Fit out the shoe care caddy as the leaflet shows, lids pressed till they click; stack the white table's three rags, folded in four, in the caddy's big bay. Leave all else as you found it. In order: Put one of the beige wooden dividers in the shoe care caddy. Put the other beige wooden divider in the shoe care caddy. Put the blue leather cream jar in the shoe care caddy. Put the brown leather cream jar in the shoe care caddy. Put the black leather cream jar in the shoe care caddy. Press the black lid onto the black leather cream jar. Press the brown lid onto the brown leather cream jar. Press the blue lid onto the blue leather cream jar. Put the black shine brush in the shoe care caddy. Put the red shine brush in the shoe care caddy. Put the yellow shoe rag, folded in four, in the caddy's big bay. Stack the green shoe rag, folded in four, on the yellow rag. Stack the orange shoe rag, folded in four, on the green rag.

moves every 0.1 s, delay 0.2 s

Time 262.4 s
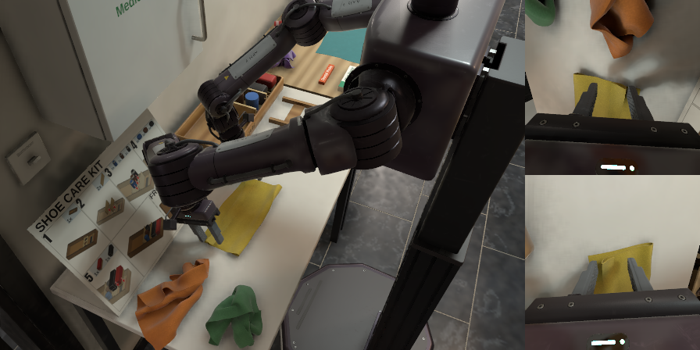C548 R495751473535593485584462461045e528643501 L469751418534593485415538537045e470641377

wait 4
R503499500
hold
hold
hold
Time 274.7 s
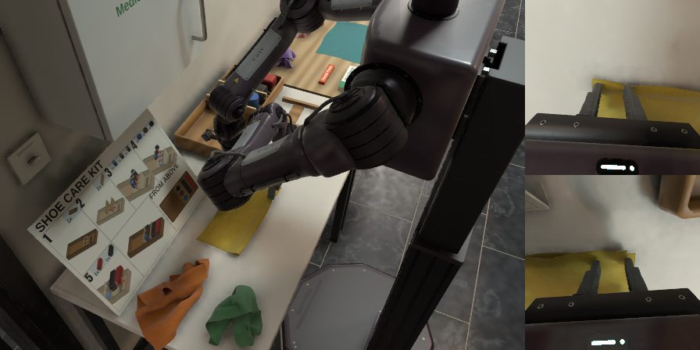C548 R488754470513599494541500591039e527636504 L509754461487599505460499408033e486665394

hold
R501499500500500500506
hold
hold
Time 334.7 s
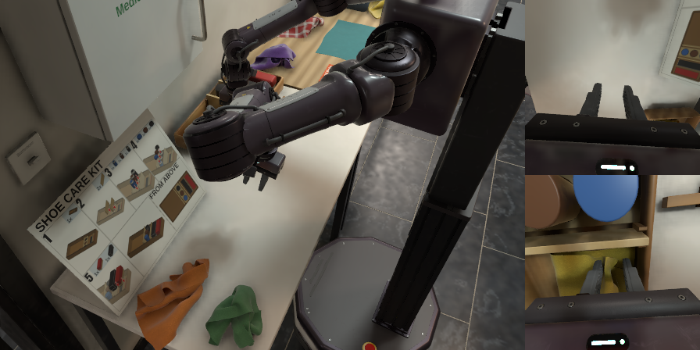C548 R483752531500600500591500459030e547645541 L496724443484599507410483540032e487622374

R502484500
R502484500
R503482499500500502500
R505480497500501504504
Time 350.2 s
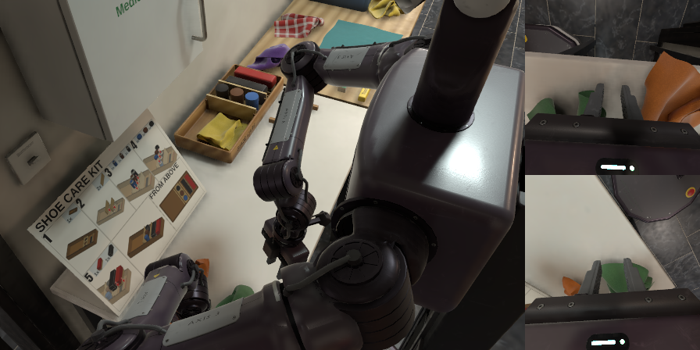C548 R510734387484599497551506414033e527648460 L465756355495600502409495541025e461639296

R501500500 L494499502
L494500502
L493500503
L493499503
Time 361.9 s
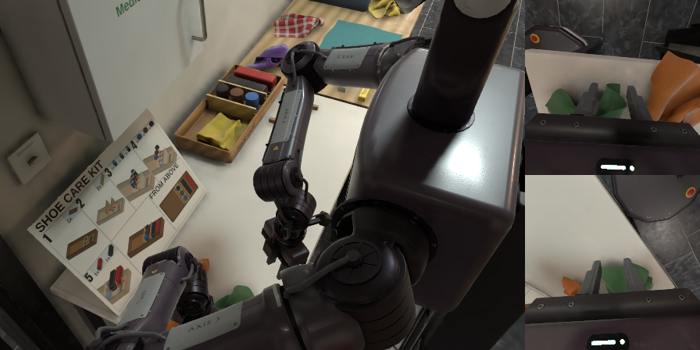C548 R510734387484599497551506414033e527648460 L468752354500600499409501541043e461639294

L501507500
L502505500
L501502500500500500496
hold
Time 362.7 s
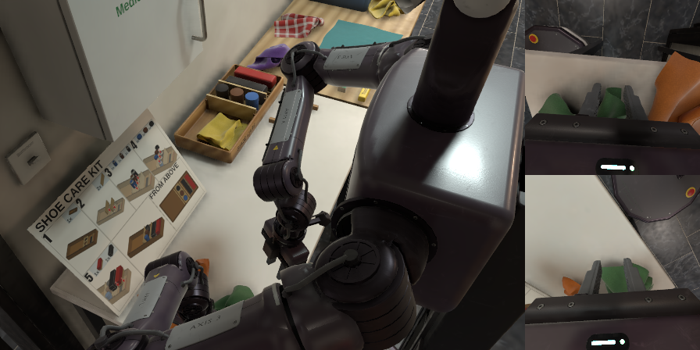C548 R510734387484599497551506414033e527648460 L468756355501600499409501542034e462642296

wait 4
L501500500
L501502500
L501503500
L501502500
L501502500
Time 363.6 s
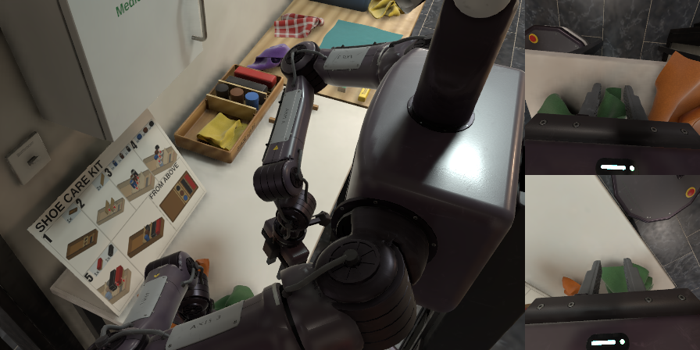C548 R510734387484599497551506414033e527648460 L468757355501600499409501542034e462642296

hold
L501502500500500500495
hold
hold
hold
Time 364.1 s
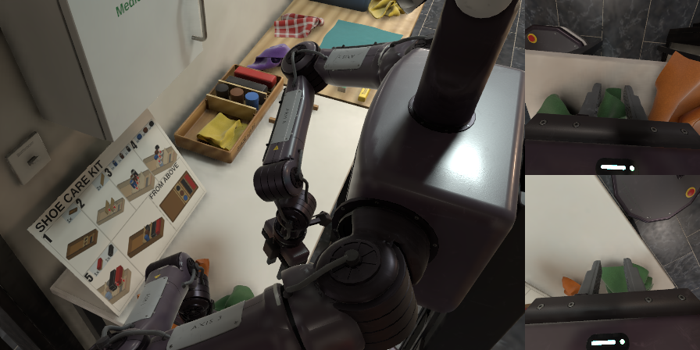C548 R510734387484599497551506414033e527648460 L468757355500600499409500542034e462642296

L502502499500500500495
hold
L503502499499500499495
hold
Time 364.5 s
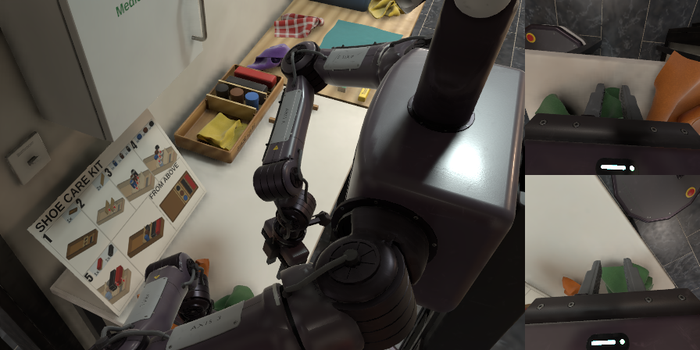C548 R510734387484599497551506414033e527648460 L468757355500600500409500541025e462642296

L502502499500500500495
hold
L503502498499500500495
hold
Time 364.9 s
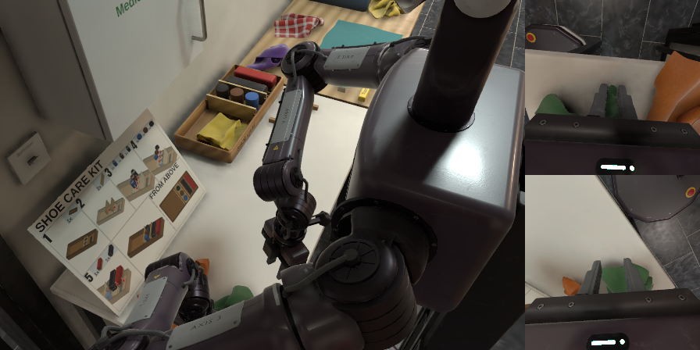C548 R510734387484599497551506414033e527648460 L468757355500600500409500541015e462642296

L501502499500500499497
hold
L501501500500500500497
hold
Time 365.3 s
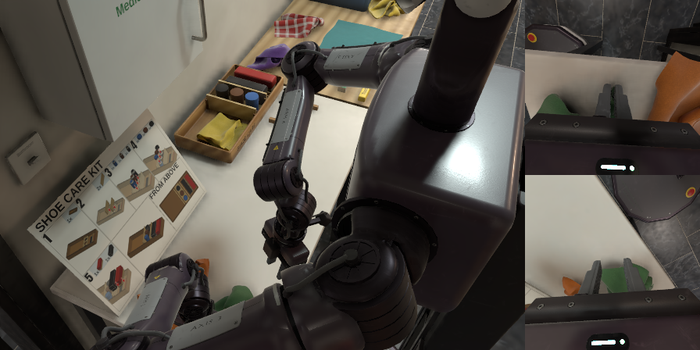C548 R510734387484599497551506414033e527648460 L468757355500600500409500541005e462642295

L502502499
hold
hold
L502501499499500500504
hold
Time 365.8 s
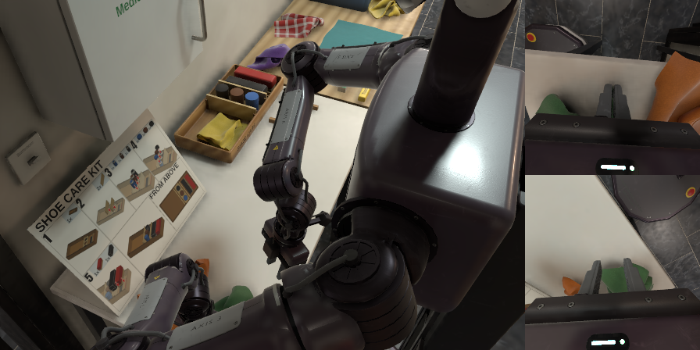C548 R510734387484599497551506414033e527648460 L468757355500600500409500541003e462642295

L502502499
hold
hold
hold
hold
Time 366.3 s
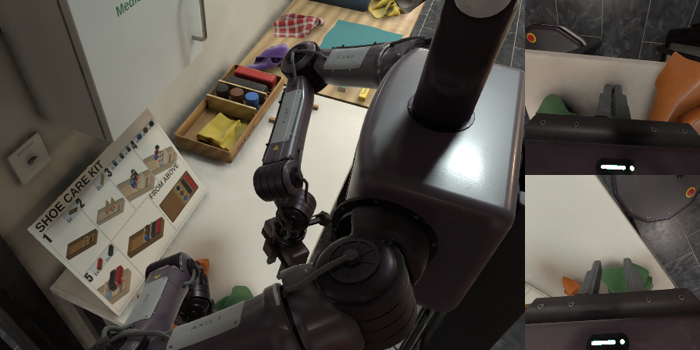C548 R510734387484599497551506414033e527648460 L468757355500600500409500541003e462642296

L502501499
R501499501500499501500 L502500500500500499500
R501499503 L503495501502500499500
R501498505499498501500 L504490502503500499500
R501497508497497502500 L504485504503500499500
R501496512496496502500 L505482505504500498500
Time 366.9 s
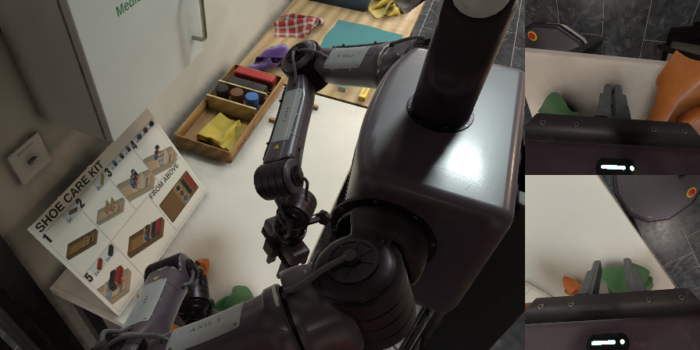C548 R509734388483599497552506415033e527647461 L469755355501600501409500541003e462642295

R501496516495494502500 L504481505505500498500
R501496517494493503500 L504481505505500498500
R501496518494493504500e533484526 L505480505505500497500
R501495518494493503504 L506478505505500497500
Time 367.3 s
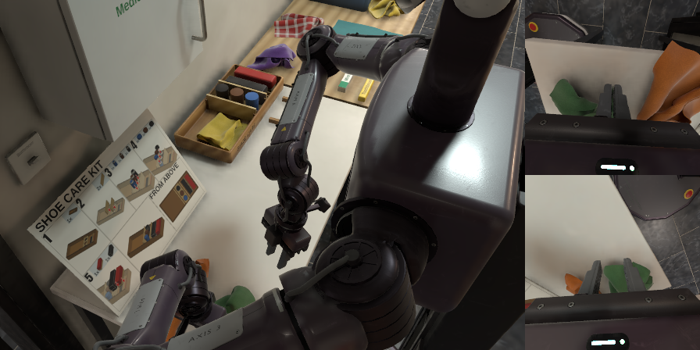C548 R509732393481598489558503419033e536644470 L470748357504600508409500541003e462639289

R501495517494493503500 L506475507506500497500
R501495517494493503500 L507473510507500497500
R501495518494493504500 L507471511508500497500e502487487
R501495518494493504500 L508470511508500497500
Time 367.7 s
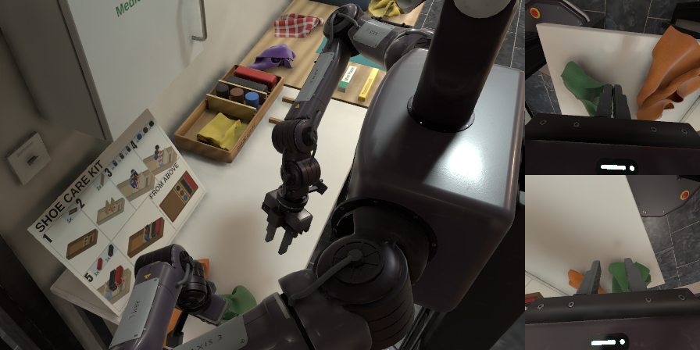C548 R510731401478595478567498426037e551637481 L472737360508598517409501541003e463635283

R501494517494493504500 L508470511508500496500
R501495517494494503500 L507470510508500496500
R500495516494494503500 L507470510508500496500
R499495516495494504503 L507470511508500496500
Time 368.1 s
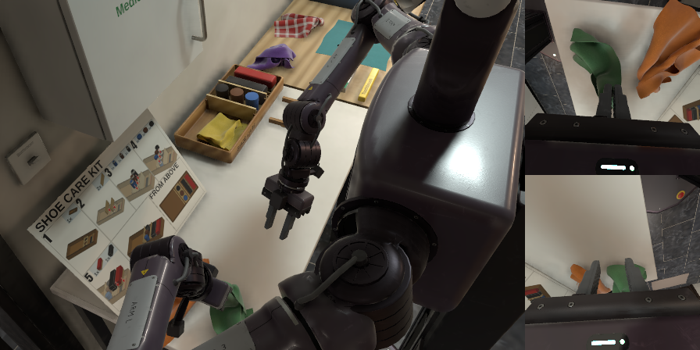C548 R510728409475591467575496433037e566632486 L475724365513595529409500541003e465630277

R500496515495494504500 L507469511508500497500
R499496513494494504500 L507469511508500497500
R498496512493495505500 L506470511507500496500
R498496511493496505497 L505470511507500497500e502490495
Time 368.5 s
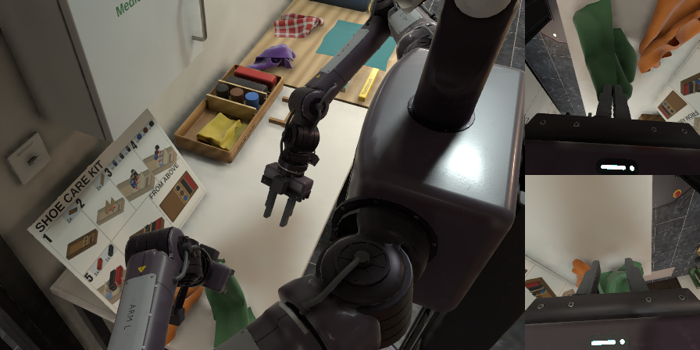C548 R509726416474586457581495441037e577628488 L478710370518590540409500541003e467626272

R498496511494496505500 L504469511507500497500
R498496511494495505500 L504469511506500497500
R498496511493495505500 L504470511506500497500
R497496511493495506503 L504469511506501497500
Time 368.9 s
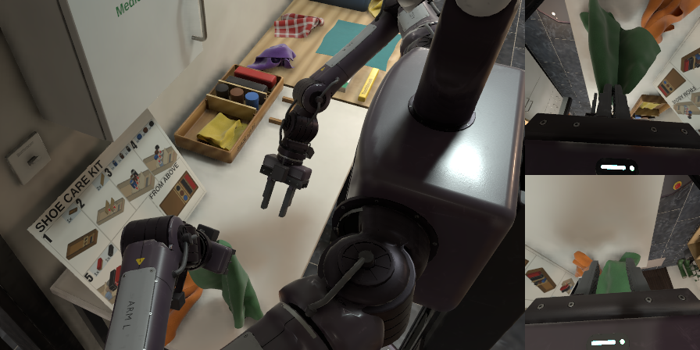C548 R508725422471579446585496448040e583626488 L480697375522584549409501541003e469622269

R497496511494496505500 L503469511506500497500
R498496511494496505500 L503470511507500497500
R499496509494496505500 L504469511507500497500
R499496507495497504500 L504470510506500498500
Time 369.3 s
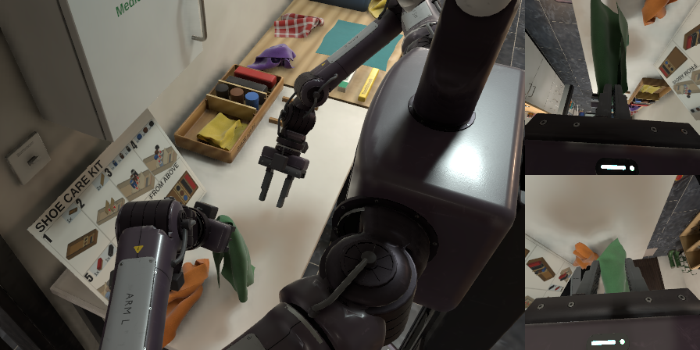C548 R506723427469571437589498454037e585625487 L481683381526578556409501541003e469620267

R499497505497498503500 L503474509505500498500
R500499503498498502500 L503479507505500498500
R500499501 L502487504
R500499500500500500503 L501494501
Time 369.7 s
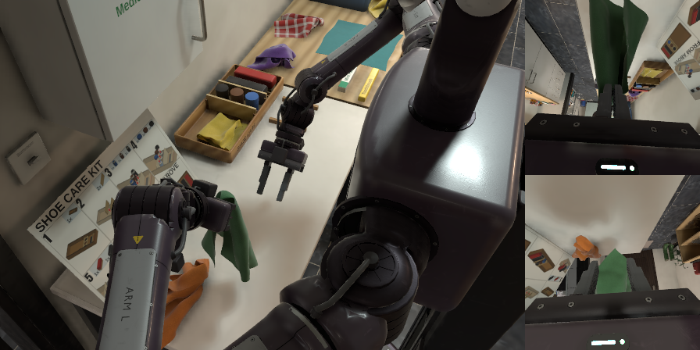C548 R506722430468565431591500458042e586625487 L482671385528572563409501541003e470618266

hold
hold
R501500499500500500497
hold
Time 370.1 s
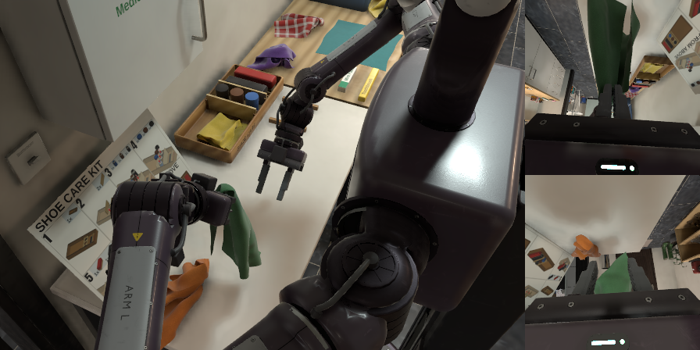C548 R506722431468564430591500459045e586626487 L483668386529571564409500541003e470618266

hold
R501499499
hold
hold
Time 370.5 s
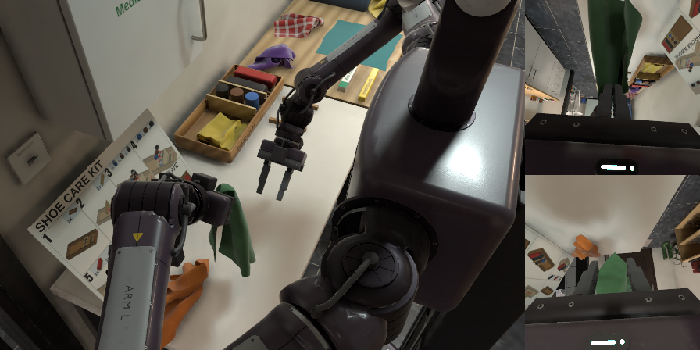C548 R506722431468564430591500459042e585626487 L483669386529571564409500541003e470618266

hold
hold
R500499499500500500503
hold
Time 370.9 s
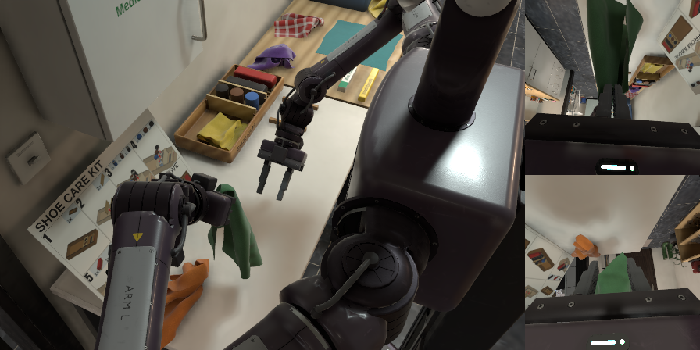C548 R506722431468564430591500459042e586626487 L483669386529571564409500541003e470618266

hold
hold
R501499499500500500503
R501499499500500500497
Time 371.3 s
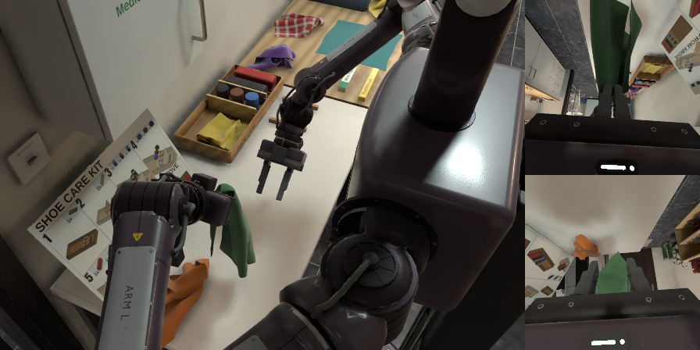C548 R505722431468564430591500459042e585626487 L483669386529571564409500541003e470618266

hold
hold
hold
hold
